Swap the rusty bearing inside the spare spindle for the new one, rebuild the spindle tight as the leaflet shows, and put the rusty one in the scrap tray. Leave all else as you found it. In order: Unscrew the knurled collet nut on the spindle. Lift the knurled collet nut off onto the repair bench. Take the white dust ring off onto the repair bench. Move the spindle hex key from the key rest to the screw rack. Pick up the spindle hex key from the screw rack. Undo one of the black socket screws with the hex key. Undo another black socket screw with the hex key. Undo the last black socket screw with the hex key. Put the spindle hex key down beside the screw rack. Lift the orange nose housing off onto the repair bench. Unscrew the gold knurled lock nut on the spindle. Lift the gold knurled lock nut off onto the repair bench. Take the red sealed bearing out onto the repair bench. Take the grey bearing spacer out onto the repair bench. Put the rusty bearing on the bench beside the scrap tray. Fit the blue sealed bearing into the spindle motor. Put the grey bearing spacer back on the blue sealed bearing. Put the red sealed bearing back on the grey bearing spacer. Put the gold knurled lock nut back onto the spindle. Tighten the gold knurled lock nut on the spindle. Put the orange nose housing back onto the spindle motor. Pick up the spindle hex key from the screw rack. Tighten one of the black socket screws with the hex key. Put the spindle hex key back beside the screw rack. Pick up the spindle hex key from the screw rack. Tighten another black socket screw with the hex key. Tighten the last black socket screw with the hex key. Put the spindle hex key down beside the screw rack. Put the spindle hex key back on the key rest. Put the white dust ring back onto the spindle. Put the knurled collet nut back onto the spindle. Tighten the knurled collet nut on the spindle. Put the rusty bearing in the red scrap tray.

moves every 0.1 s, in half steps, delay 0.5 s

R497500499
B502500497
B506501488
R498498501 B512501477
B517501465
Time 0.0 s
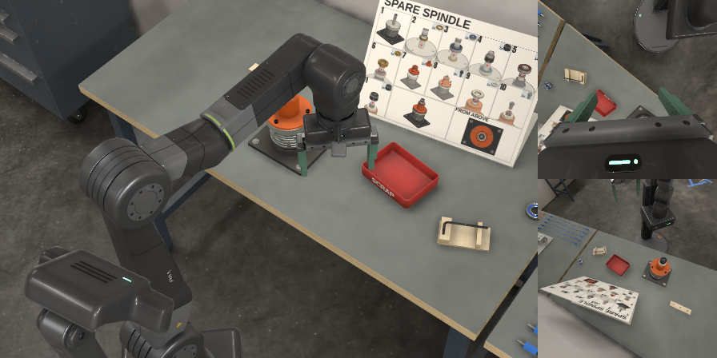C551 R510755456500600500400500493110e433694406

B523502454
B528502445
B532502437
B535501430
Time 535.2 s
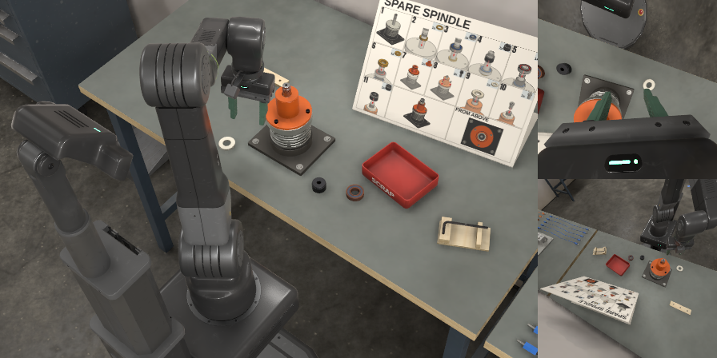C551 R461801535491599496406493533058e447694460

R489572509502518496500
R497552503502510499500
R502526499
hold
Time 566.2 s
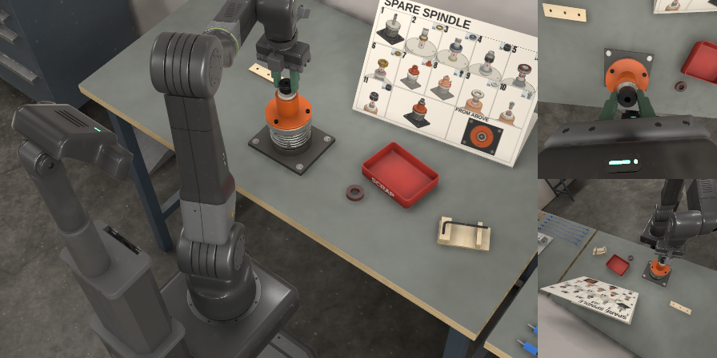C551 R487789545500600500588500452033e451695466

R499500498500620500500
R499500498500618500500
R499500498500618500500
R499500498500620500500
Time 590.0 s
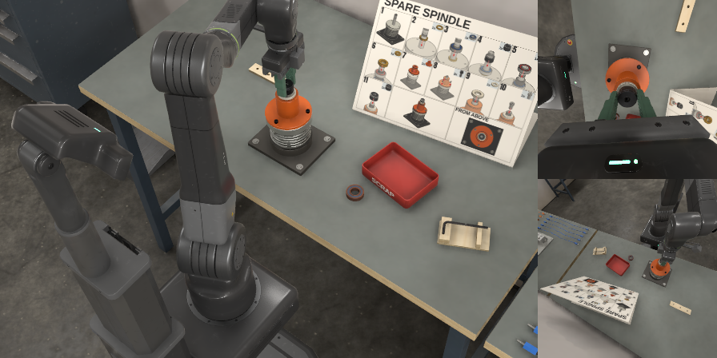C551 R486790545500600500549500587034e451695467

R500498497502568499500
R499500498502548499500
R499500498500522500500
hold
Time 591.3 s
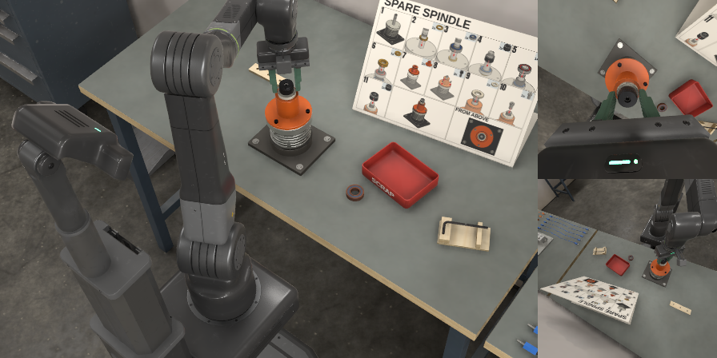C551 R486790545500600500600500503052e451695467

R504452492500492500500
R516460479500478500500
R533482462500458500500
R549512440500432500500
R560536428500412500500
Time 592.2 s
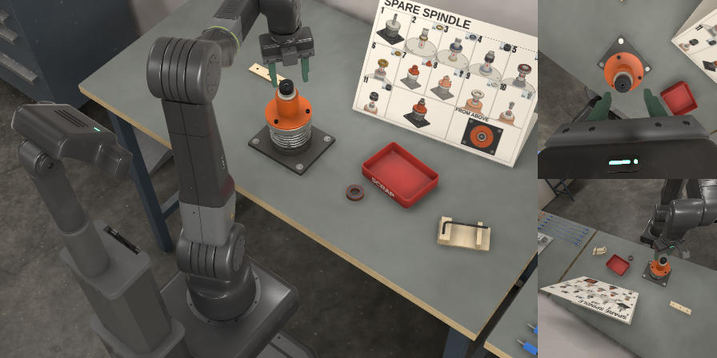C551 R490781540500600500598500520058e450695462

R546558443499396498500
R546562443499396498500
R546570443499396498500
R546576446499400498500
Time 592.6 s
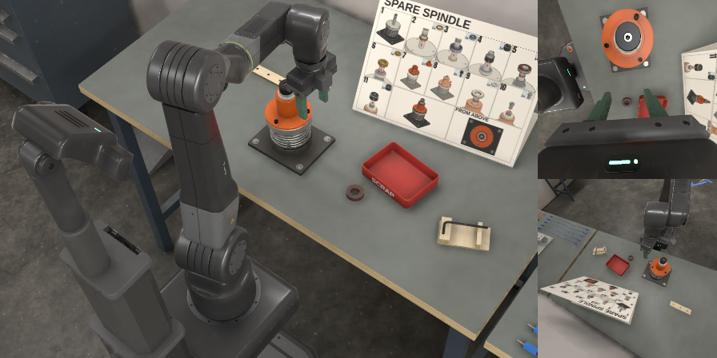C551 R503790526500600501562500578058e452694458

R541582450500408500500
R532580460500424500500
R518566477499452498500
R506544492499478498500
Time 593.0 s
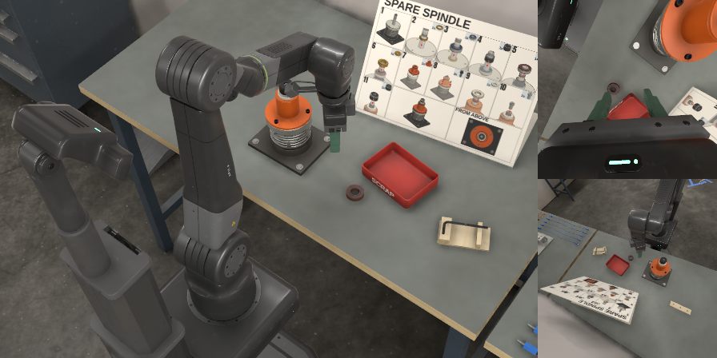C551 R513803513499600500490500599058e456695461

R500520500
hold
hold
R499498498
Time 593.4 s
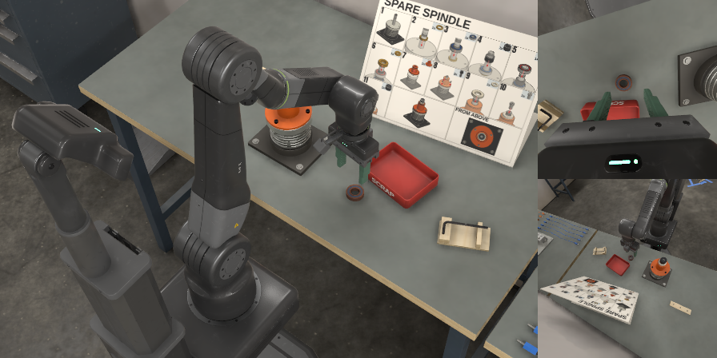C551 R522821503499600500430499572058e466697468

hold
hold
R497500500
hold
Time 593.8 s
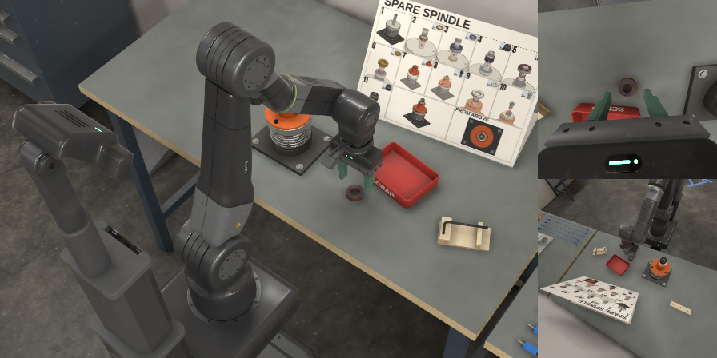C551 R523827502499600500424500565058e470699471

hold
R497498500500498500500
hold
R499500498
R500516500
R500536500502500499500
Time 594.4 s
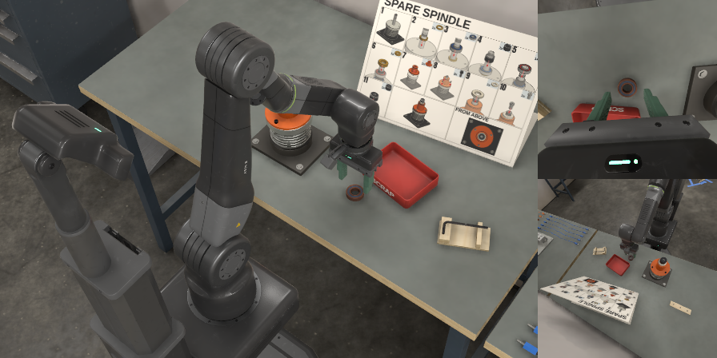C551 R522827502500600500424500565058e470699471

R500540500
R499534498
R499520498
hold
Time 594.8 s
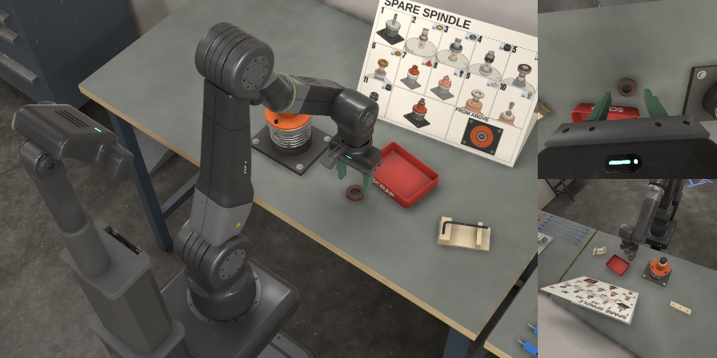C551 R522827502500600500423500564058e469699471

hold
R499498498500500500460
R497498500500500500460
R498500501500500500460
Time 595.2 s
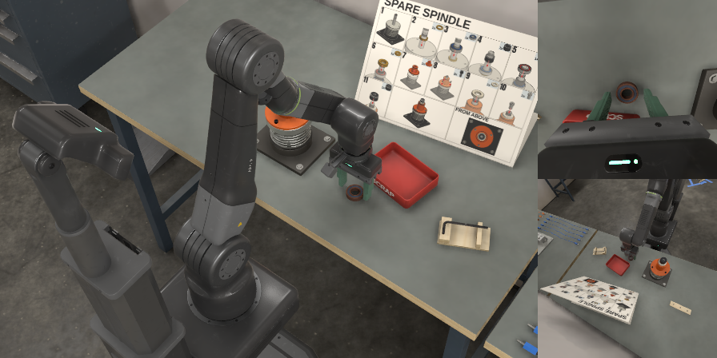C551 R522834502500600500423500564058e474701476

R499500498
R499500498500500500460
R499498498500500500490
R500498500500500500490
R500498500500500500490
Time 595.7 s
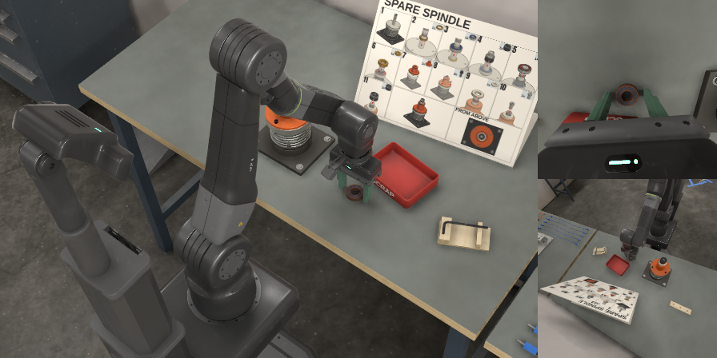C551 R522835502500600500423500564058e475702476

hold
R499482498
R502460499500502500500
R510446502502506499500
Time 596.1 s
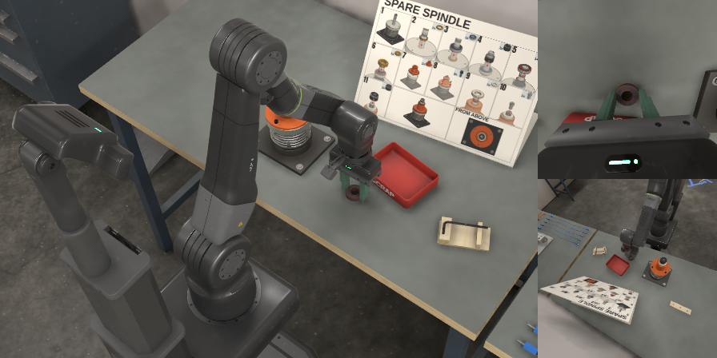C551 R522835502500600500423500564041e475702476

R521446506500508500500
R535450510500508500500
R550456516500510500500
R561466519500512500500
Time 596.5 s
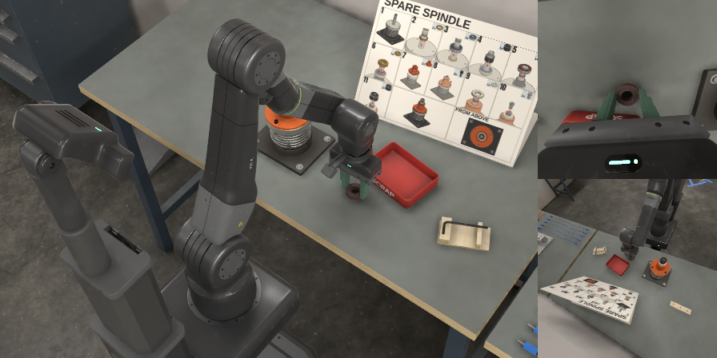C551 R523833502500600500423500564041e474701476

R569478520500512500500
R569492520499512498500
R560506518499510498500
R540520513
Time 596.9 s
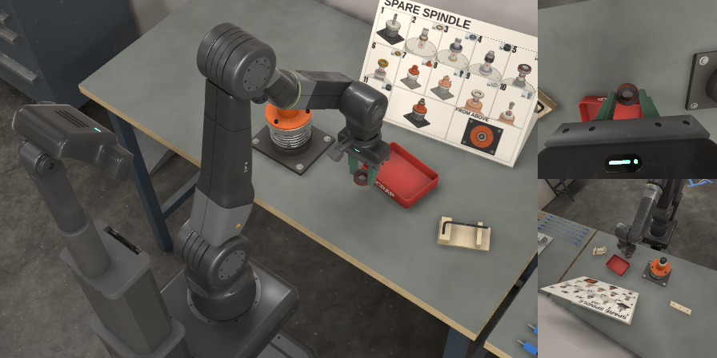C551 R528822504500600500427500569041e470699471

R521526506502504499500
R506518500
R499506498
hold
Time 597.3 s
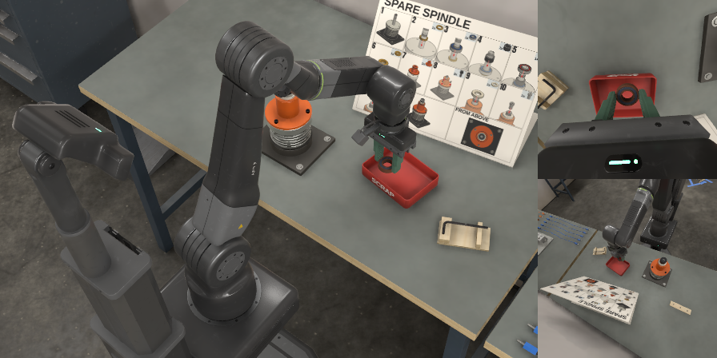C551 R543818508500600500434500575041e477702474

hold
R503516503
R507536505
R505546503500502500500
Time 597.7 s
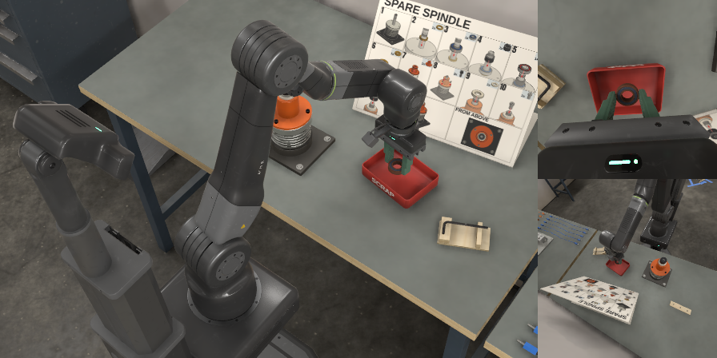C551 R547822510500600500436500576041e483705478

R502542499
R499530498
R496520498
R497508500
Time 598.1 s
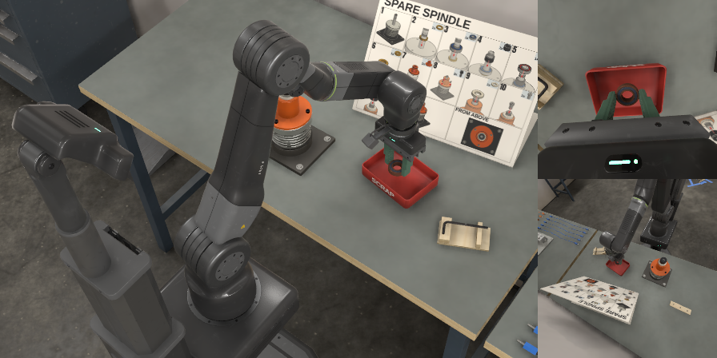C551 R548825510500600500436500576041e484705478

R499502498
hold
R499500498
R499500498500500500514
